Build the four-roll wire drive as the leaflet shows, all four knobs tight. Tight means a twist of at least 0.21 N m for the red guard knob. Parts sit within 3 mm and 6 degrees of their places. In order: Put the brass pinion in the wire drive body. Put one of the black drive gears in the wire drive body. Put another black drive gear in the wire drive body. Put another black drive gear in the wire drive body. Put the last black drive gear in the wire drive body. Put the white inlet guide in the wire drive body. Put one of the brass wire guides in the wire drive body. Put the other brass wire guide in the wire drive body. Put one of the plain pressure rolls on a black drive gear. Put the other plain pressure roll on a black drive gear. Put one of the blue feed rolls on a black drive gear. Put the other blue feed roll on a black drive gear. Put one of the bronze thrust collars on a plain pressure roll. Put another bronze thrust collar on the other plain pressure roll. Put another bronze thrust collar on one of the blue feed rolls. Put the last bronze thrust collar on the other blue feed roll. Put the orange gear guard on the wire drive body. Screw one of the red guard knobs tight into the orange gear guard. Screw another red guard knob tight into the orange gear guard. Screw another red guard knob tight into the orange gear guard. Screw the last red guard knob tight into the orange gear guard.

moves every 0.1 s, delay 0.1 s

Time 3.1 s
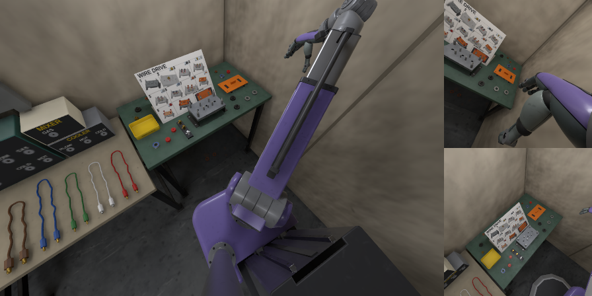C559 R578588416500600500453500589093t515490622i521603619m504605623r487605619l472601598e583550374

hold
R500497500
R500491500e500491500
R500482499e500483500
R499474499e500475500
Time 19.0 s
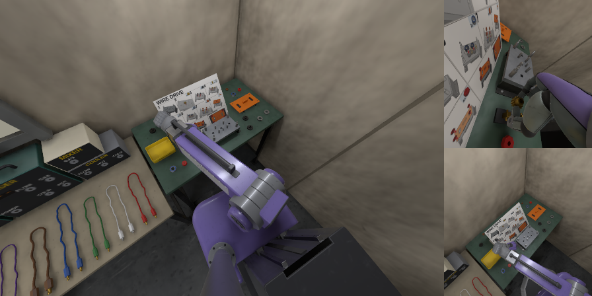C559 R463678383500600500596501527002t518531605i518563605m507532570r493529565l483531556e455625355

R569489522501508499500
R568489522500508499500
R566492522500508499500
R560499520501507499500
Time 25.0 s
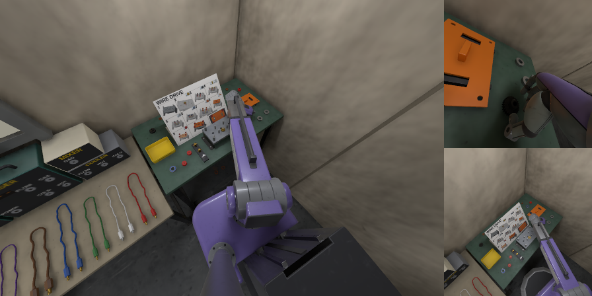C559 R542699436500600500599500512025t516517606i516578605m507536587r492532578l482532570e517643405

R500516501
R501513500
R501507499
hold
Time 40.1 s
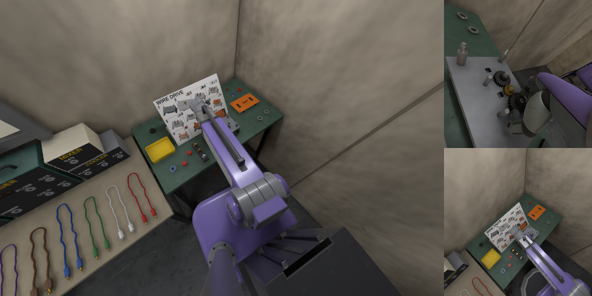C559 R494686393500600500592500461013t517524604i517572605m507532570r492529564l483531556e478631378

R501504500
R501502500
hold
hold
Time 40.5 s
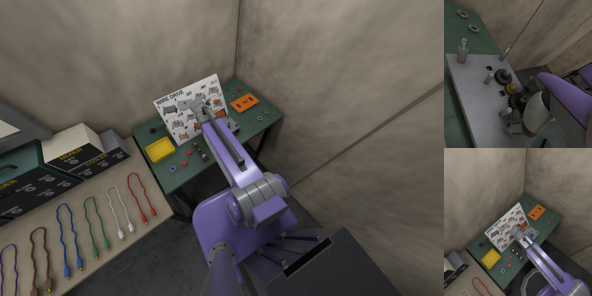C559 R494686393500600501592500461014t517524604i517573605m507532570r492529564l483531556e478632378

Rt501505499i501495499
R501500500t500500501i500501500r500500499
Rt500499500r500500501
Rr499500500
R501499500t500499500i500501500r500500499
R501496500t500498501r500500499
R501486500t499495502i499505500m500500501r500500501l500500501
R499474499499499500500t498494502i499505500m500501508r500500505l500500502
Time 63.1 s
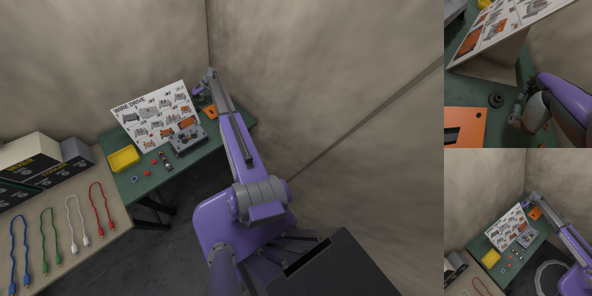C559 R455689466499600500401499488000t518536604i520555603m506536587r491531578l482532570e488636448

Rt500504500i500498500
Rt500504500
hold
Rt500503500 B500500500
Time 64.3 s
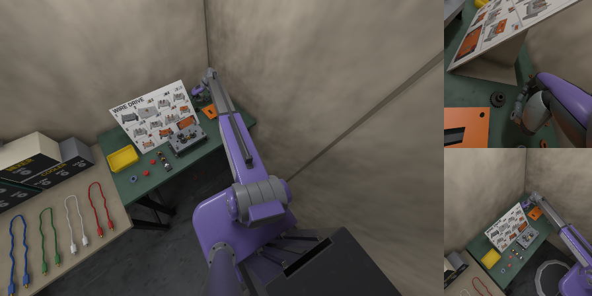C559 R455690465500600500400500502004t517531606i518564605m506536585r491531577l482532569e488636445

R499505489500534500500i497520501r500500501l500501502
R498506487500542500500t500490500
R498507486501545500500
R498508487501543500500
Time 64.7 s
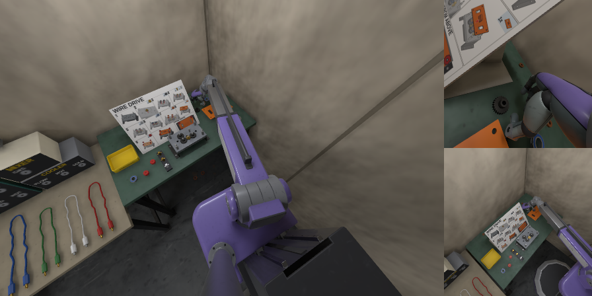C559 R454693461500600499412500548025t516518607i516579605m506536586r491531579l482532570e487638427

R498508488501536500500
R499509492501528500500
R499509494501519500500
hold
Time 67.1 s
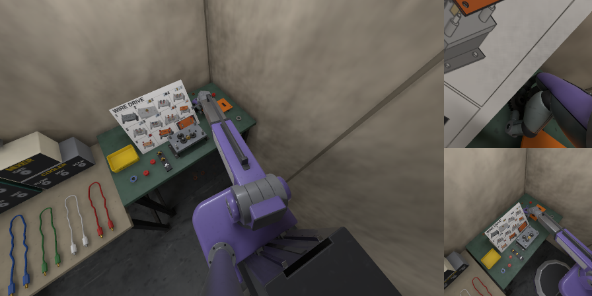C559 R453704457500600500440500580016t517523604i517573605m506536586r491531579l482532571e481648414

Rt500504499i501494498m500500498r500499497l501500498
Rt501508498i502489497m500498496r500499496l501499496
Rt501509497i502489496m500498496r500499496l502499496
Rt500508498i501491497m500498496r500499496l502499496
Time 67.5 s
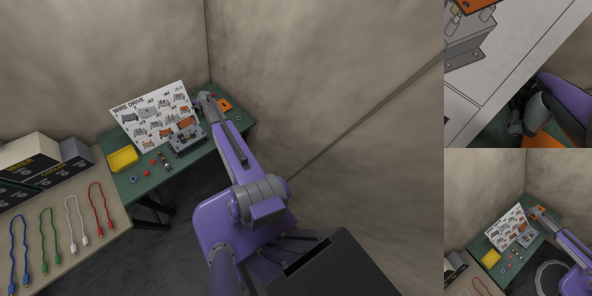C559 R453704457500600500440500580015t517524604i517572605m506535583r491531576l482532568e481648414

Rt500505498i500495498m501498496r500499496l502500496
Rt500504499i500496499m501499496r500499496l501499496
Rm500499496r500499496l501499496
Rm500499496r500499496l500500497
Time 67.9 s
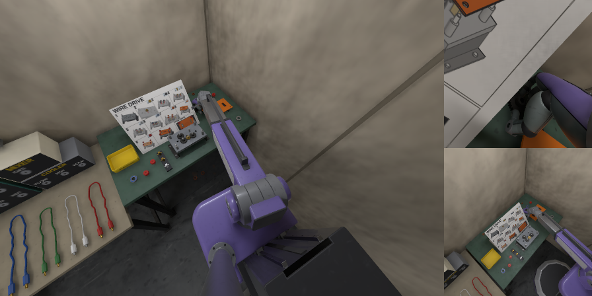C559 R453704457500600500440500580014t517524604i517573605m507533578r492529572l484531562e481648414

Rm500499496r500499496l500500498
R501492499m500500496r500499496l500500498
R502482499
R510470490500497501500
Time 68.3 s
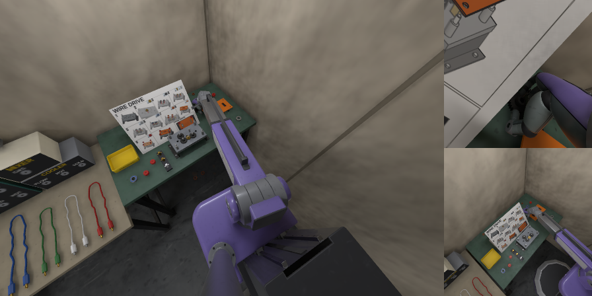C559 R453701457500600500440500580014t517524604i517573605m507532573r492528567l483530558e481645414

R520463476499493501500i501495498m500500498r500501498
R532462462499489500500t500506498i501494498r500501497
R538464452500486500500t500507498i501493498m500500498l500501499
R536467446500483500500t500508497i501492497r500500497
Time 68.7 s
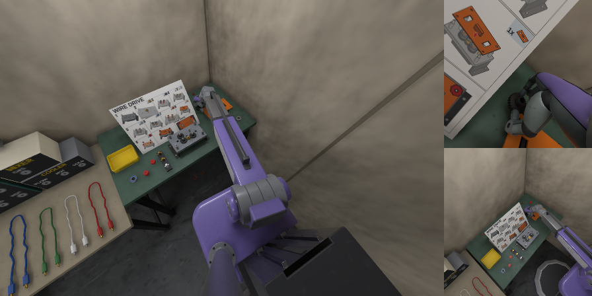C559 R462689448500600500432500574014t517524604i517572605m507532571r492529566l483530558e492633404

R530468441499479500500t500509497i501491497r500500497
R510468439499473500500t501510497i502490496
R488469440499469500500
R470472442499466500500m500500499
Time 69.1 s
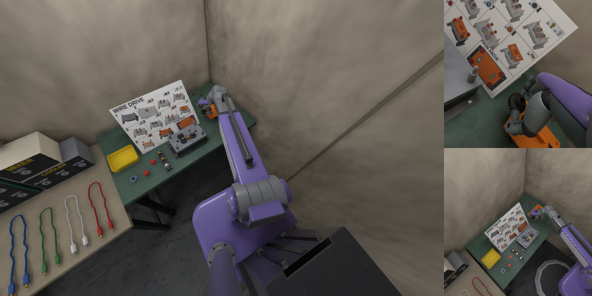C559 R469677425500600501413500550013t517524605i517572605m507532570r492529564l483531556e500623388

R461478443499464500500
R459491447499465500500
R462506453498469500500
R471516465498477501500
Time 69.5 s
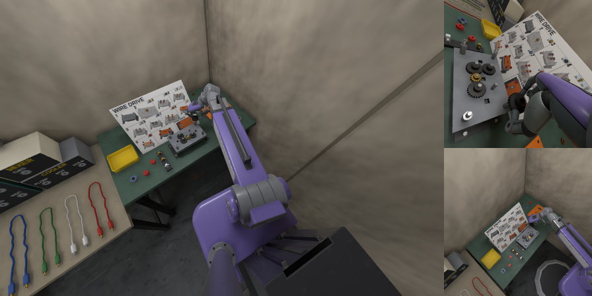C559 R455671404501600501400501507013t517524605i517572605m507532570r492529564l483531556e490619381

R482519478498485501500
R492514489499493501500
hold
R500501499
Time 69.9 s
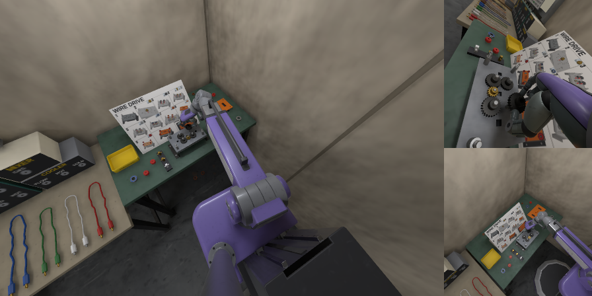C559 R449677396500600500401500489013t517524605i517572605m507532570r492529564l483531556e486624380

hold
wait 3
R501500500500499500500
R501502500
R501504500
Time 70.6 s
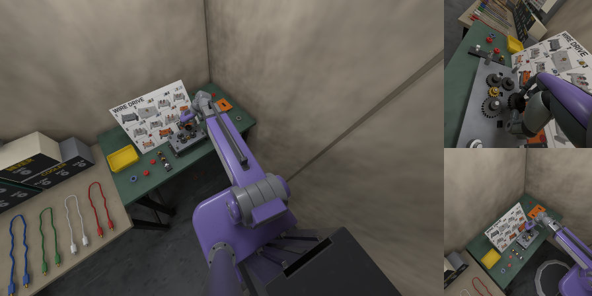C559 R449678396500600500401500488013t517524605i517572605m507532570r492529564l483531556e485625380

R501504500
R500505500
R500505499
R501505499t500511496i501491497
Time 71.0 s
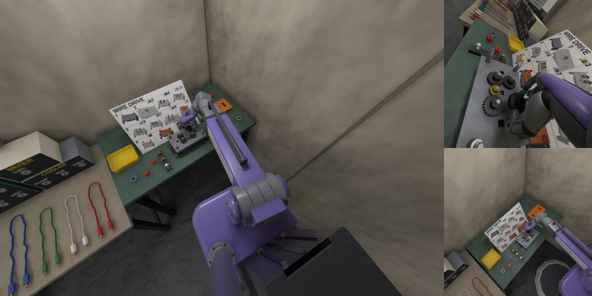C559 R448680396500600500401500488013t517524605i517571605m507532570r492529564l483531556e485627380

R501505499
R501506500
R501506500
R501505500
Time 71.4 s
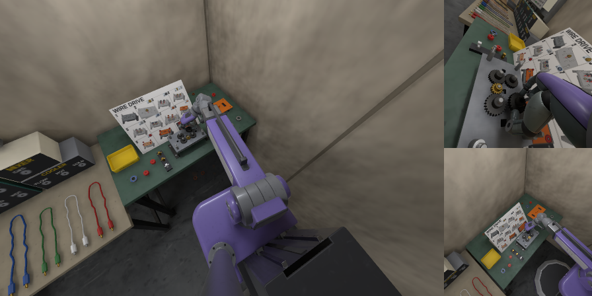C559 R449683396500600500401500488013t517524605i517572605m507532570r492529564l483531556e485629380

R501505500
R501505500
R501506500
R501506500
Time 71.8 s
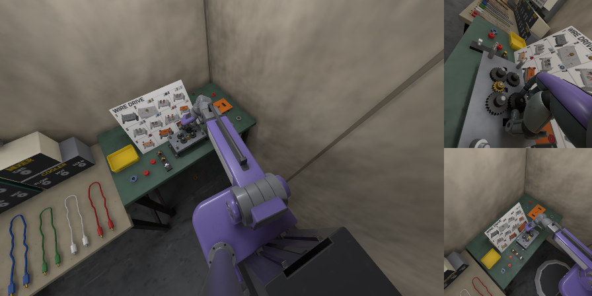C559 R449685396500600500401500488013t517524605i517572605m507532570r492529564l483531556e485630381

R501506500
hold
R501501500
hold
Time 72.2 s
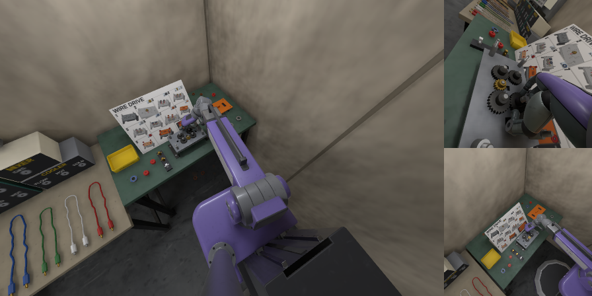C559 R449686396500600500401500488013t517524604i517572605m507532570r492529564l483531556e485632381

hold
Rt500507498i501493498
R500499500t500502500i500498500r500500499
Rt500499500i500501500r500500501
Rr499500500
R501498499t500499500i500501499r500500499
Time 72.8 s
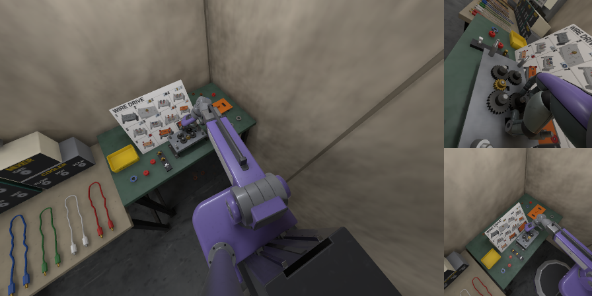C559 R448686396500600500401500488015t517523604i517574605m507532570r492529565l483531557e485632381

R501496499i500501500r500500499
R501487499t499496502i499504500
R499477499500501500500
R488468494500505500500m500501507r500500503l499501504
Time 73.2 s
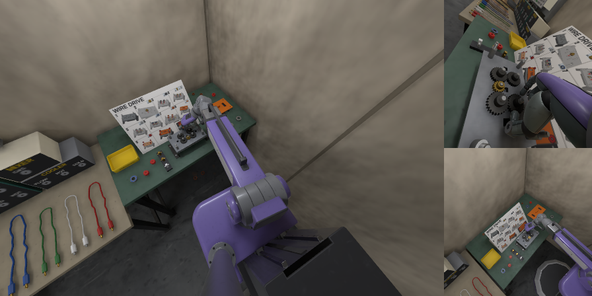C559 R448680396500600500401500489021t517519606i516577605m507532570r492529565l483531557e485628380

R473466487500511500500m500501511r499501509l500500508
R457474478500518500500m500503512l500500510
R447485470500523500500m499503509l500500505
R442496465501527500500m499502506r500501503l500500502
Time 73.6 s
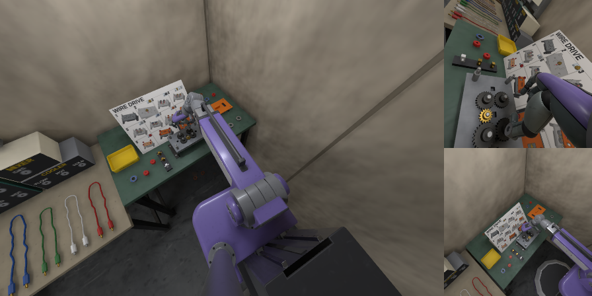C559 R431672387501600500401501514023t516519606i516578605m506535584r491530574l482531565e474620368

R443505462501527501500r500501503l500501502
R446515460501528501500m500501502r500501503
R450523459500527501500r500501503l500501505
R453528456501527501500
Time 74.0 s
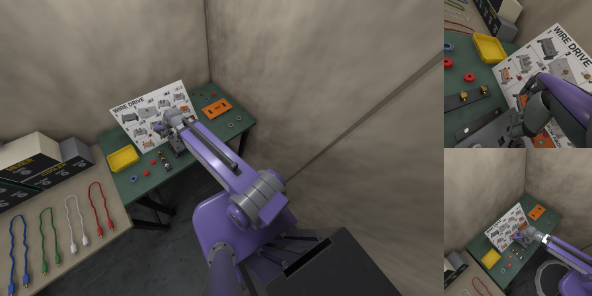C559 R413677374501600500411501545023t516519606i516578605m506536586r491531577l482532568e457623348

R456529454501527501500l500500502
R462526455501526501500l500500501
R469523460500523501500
R477517468500518501500
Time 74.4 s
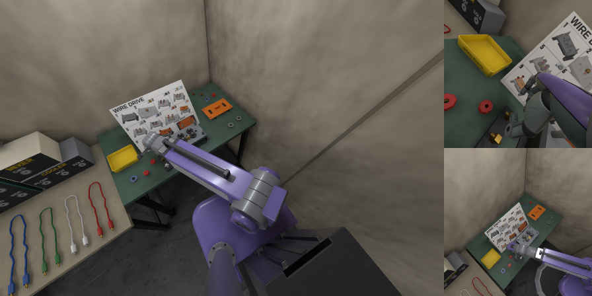C559 R397687357501600500431501573024t516519606i516578605m506536586r492531579l482532570e440632328

R486512478500512501500
R493505488500507501500
hold
hold
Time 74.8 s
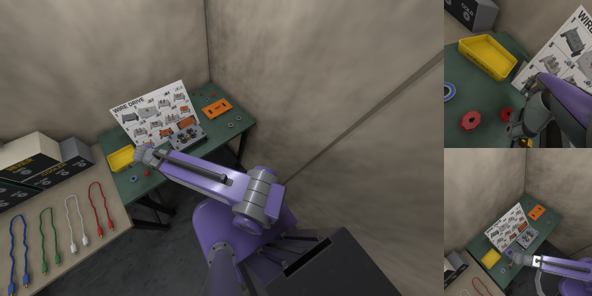C559 R393690351500600500440500580024t516519606i516578605m506536586r492531579l482532570e435635321

hold
hold
hold
R501500501
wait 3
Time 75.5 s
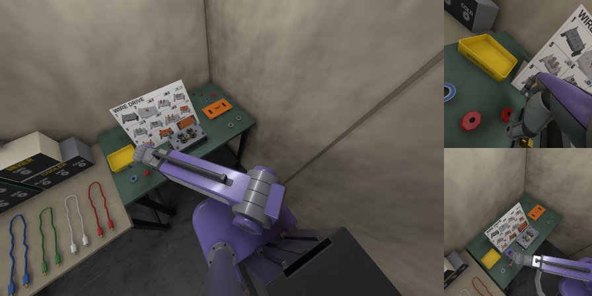C559 R393691351500600500440500580024t516519606i516578605m506536586r492531579l482532570e435635321

B497497500
B489489500
B477478501
B467469501
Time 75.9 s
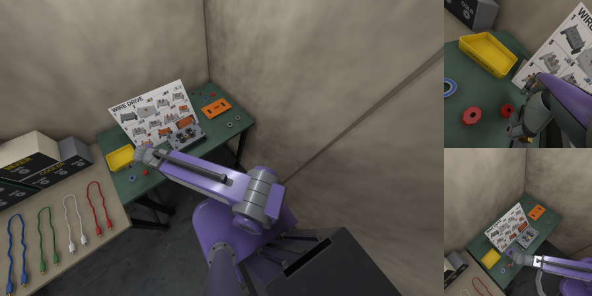C559 R394691351500600500440500580024t516519606i516578605m506536586r492531579l482532570e437635321

B463465501
B465467501
B473474501
B484485500
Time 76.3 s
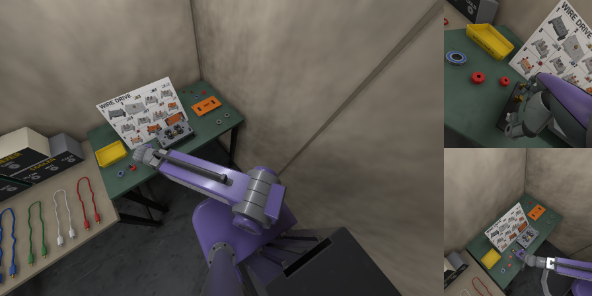C559 R392690351500600500440500580024t516519606i516578605m506536586r492531579l482532570e434635322

hold
hold
hold
hold
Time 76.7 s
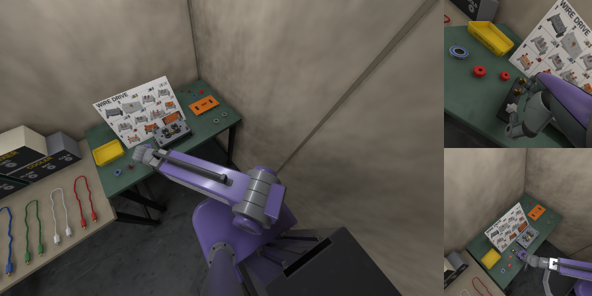C559 R393691351500600500440500580024t516519606i516578605m506536586r492531579l482532570e435635321

hold
R503502502t500503498i500496500
R505506503t501506498i501493500
R505510503t501509498i501490500
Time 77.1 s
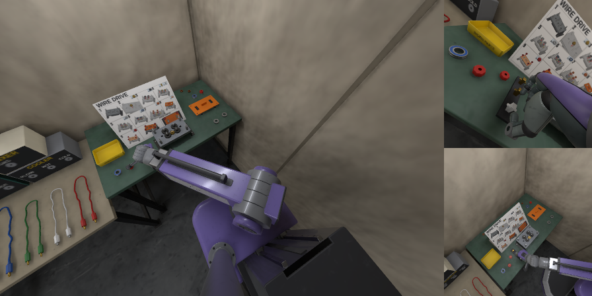C559 R394692352500600500440500580019t516522605i517575605m506536586r492531579l482532570e436636322

R503511501t501504499i501495500
R501511500t500502499i500495499
R501509500i500497500
R501505500t500501500i500498500
